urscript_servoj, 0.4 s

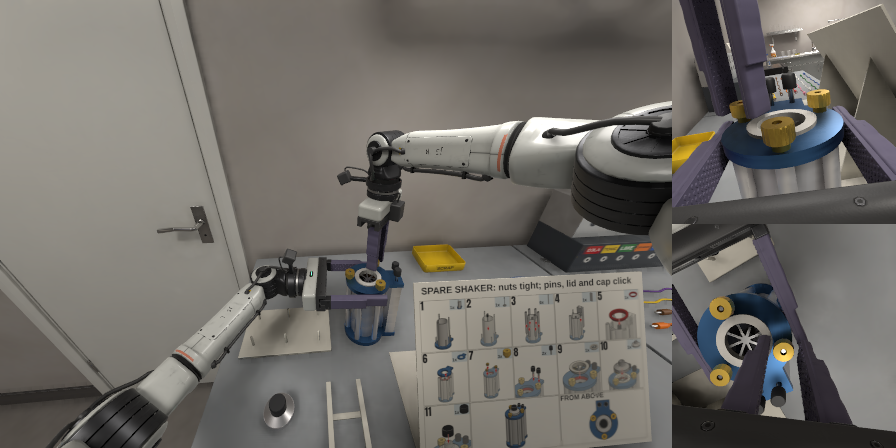R joints 115 8 -126 53 -50 82 158, 591 -116 198, 0 0 -100, 83 -56 -1, 29. L joints 47 7 -38 55 -61 66 -87, 555 -115 164, -3 -100 0, -100 3 0, 100. Torso joints 402. Base. Camera 161 -4 538, 87 -4 -48, -4 -100 0
servoj([2.0049, 0.1431, -2.2043, 0.9224, -0.8811, 1.4352, 2.7491]) # right
rq_move(197) # right
servoj([0.8260, 0.1149, -0.6644, 0.9604, -1.0562, 1.1511, -1.5164]) # left
rq_move(55) # left
set_torso([0.402])
set_base([0.000, 0.000, 0.0000])

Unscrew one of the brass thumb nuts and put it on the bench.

servoj([2.0018, 0.1439, -2.2015, 0.9226, -0.8838, 1.4352, 2.7323]) # right
rq_move(235) # right
servoj([0.8264, 0.1146, -0.6644, 0.9591, -1.0560, 1.1518, -1.5164]) # left
rq_move(75) # left
set_base([0.000, 0.000, 0.0004])
